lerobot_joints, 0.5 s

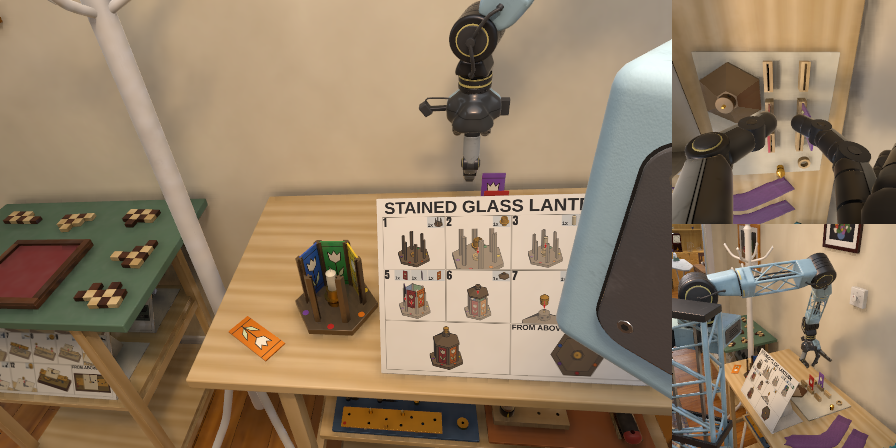R joints 56 79 37 90 101 -37 -104, 679 -367 175, 5 -6 -100, 63 -77 7, 15, tips 0 -20 176, 30 124 157, 0 18 178, -30 123 158. Torso joints 886. Camera 143 308 680, 69 -42 -60, -59 -79 -13
{"j1.pos": 55.7, "j2.pos": 78.7, "j3.pos": 37.0, "j4.pos": 89.8, "j5.pos": 100.6, "j6.pos": -37.1, "j7.pos": -103.6, "grip.pos": 10, "thumb_x.pos": 0.0, "thumb_y.pos": -20.2, "thumb_z.pos": 175.7, "index_x.pos": 30.3, "index_y.pos": 124.5, "index_z.pos": 156.8, "middle_x.pos": 0.0, "middle_y.pos": 18.4, "middle_z.pos": 178.4, "ring_x.pos": -30.3, "ring_y.pos": 123.4, "ring_z.pos": 158.2, "t1.pos": 886.2}

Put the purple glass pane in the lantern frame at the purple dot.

{"j1.pos": 60.0, "j2.pos": 82.2, "j3.pos": 38.0, "j4.pos": 83.0, "j5.pos": 102.2, "j6.pos": -37.7, "j7.pos": -115.8, "grip.pos": 10, "thumb_x.pos": 0.0, "thumb_y.pos": -20.3, "thumb_z.pos": 175.7, "index_x.pos": 30.3, "index_y.pos": 124.6, "index_z.pos": 156.7, "middle_x.pos": 0.0, "middle_y.pos": 18.1, "middle_z.pos": 178.3, "ring_x.pos": -30.3, "ring_y.pos": 125.0, "ring_z.pos": 156.6, "t1.pos": 886.2}
